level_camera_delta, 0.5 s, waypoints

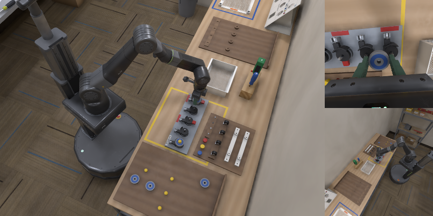R 207 1310 824, 0 100 0, 40 1 92, 49. Base. Camera 2189, 0 86 50, 100 0 0

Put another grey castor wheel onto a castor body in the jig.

R518520535501500500487
